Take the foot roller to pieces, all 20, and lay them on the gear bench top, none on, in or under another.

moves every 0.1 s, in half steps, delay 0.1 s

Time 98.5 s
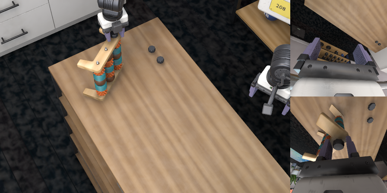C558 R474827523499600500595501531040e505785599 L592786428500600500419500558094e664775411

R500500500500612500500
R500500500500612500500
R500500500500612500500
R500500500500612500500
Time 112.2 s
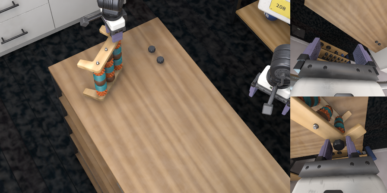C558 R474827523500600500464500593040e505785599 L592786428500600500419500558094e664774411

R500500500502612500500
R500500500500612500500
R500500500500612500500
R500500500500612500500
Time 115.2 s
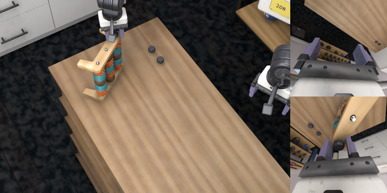C558 R474827523500600500402500481040e505786599 L592786428500600500419500558094e664775411

hold
hold
hold
R500500500500492500500
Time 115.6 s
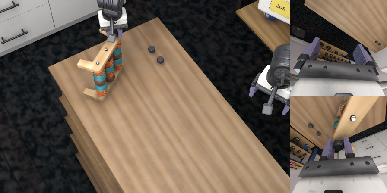C558 R474827523500600500402500481028e505786599 L592786428500600500419500558094e664775411

R500500500500454500500
R500500500500412500500
R500500500500392500500
R500500500500388500500
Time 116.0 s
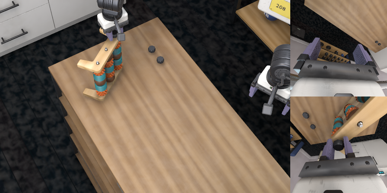C558 R474827523500600500418500443028e505786599 L592786428500600500419500558094e664775411

R500500500500388500500e500494502
R500500500500388500500
R500500500500388500500
R500500500500386500500
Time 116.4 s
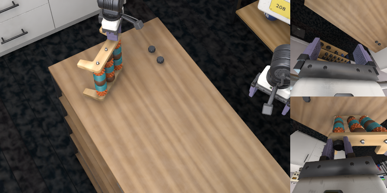C558 R474827523500600500485500401028e505785599 L592786428500600500419500558094e664775411

R500500500500388500500
R500500500500388500500
R500500500500388500500
R500500500500386500500
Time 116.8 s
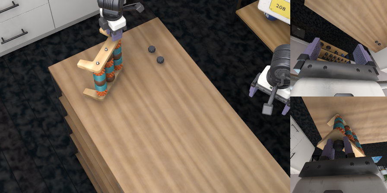C558 R474827523500600500562500421028e505786599 L592786428500600500419500558094e664775411

R500500500500386500500e500494502
R500500500500388500500
R500500498500388500500
R500500498500386500500
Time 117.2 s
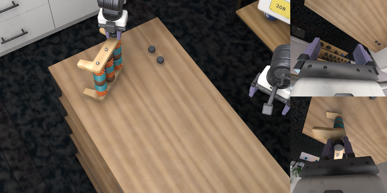C558 R474827523500600500600500492028e505785599 L592786428500600500419500558094e664775411

R500500500500388500500
R500500500500388500500
R500500500500388500500
R500500500502388500500e498492498
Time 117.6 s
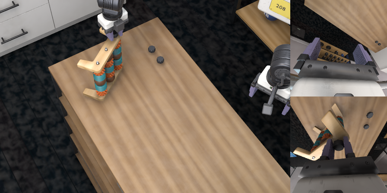C558 R474827523500600500574500567028e505786599 L592786428500600500419500558094e664775411

R500500500502388500500
R500500500500388500500
R500500500500388500500
R500500500500388500500
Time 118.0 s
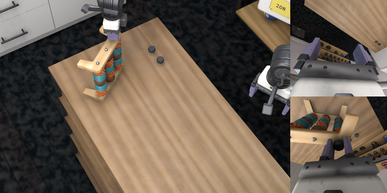C558 R474827523500600500503500600028e505785599 L592786428500600500419500558094e664775411

R500500500502386500500
R500500500502394500500
R500500500500432500500
hold
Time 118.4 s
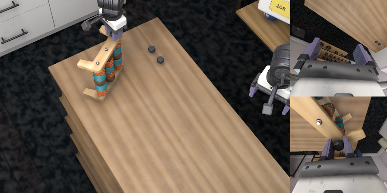C558 R474827523500600500432500573028e505785599 L592786428500600500419500558094e664775411

hold
hold
R500500500500500500514
R500500500500500500512
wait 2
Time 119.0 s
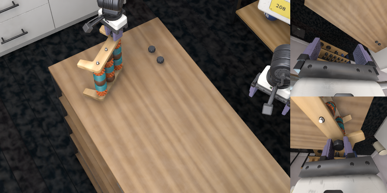C558 R474827523500600500429500571032e505785599 L592786428500600500419500558094e664775411

hold
hold
R500500500500524500500
R500500500500568500500
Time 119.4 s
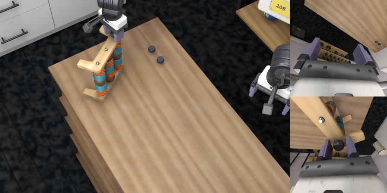C558 R474827523500600500430500572040e505785599 L592786428500600500419500558094e664775411

R500502500500600500500
R500502500500610500500e500494502
R500500500500612500500
R500498500500612500500
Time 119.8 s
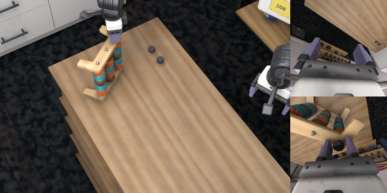C558 R474827523500600500493500600040e505785599 L592786428500600500419500558094e664775411

R502500500500612500500
R502500500500612500500
R500500500500614500500
R498500500500612500500
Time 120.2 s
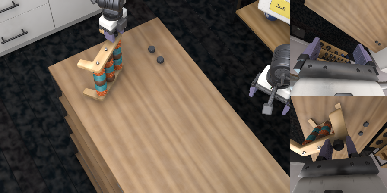C558 R474827523499600500568501573040e505785599 L592786428500600500419500558094e664775411

R500500500500612500500
R500500500500612500500e500494502
R500500500500612500500
R500500500500612500500
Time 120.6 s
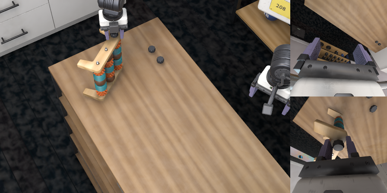C558 R474827523499600500600501501040e505785599 L592786428500600500419500558094e664775411

R500500500500612500500
R500500500498612500500
R500500500498612500500
R500500500500612500500
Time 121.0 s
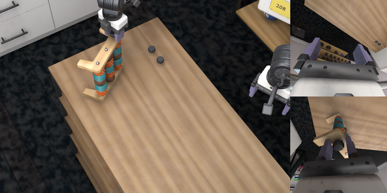C558 R474827523500600500569500428040e505785599 L592786428500600500419500558094e664775411

R500500500500612500500
R500500500500612500500e500494502
R500500500500612500500
R500498500500612500500
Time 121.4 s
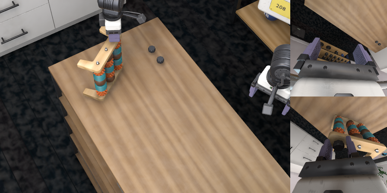C558 R474827523500600500495500400040e505786599 L592786428500600500419500558094e664775411

R500500500500612500500
R500500500500612500500
R500502500500612500500
R500500500500612500500
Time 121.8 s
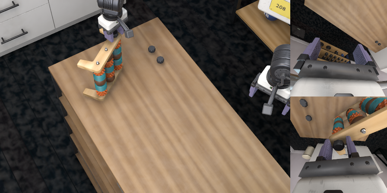C558 R474827523500600500424500435040e505786598 L592786428500600500419500558094e664775411

R500500500500588502500
R500500500500546502500
hold
hold
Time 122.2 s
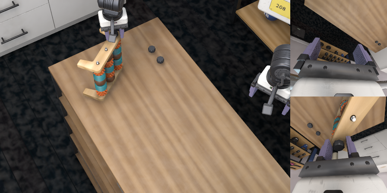C558 R474827523499600500402499481040e505786599 L592786428500600500419500558094e664775411

R500500500500498500477
hold
hold
hold
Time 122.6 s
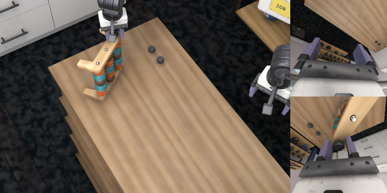C558 R474827523499600500402499480037e505786599 L592786428500600500419500558094e664775411

hold
hold
R500500500500476500500
R500500500500434500500e500492502
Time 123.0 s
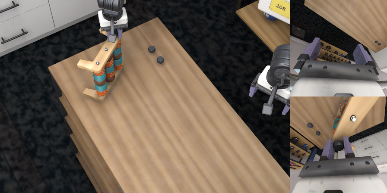C558 R474827523499600500402500479028e505786599 L592786428500600500419500558094e664775411

R500500500500400498500
R500500500500388498500
R500500500500388500500
R500500500500388500500
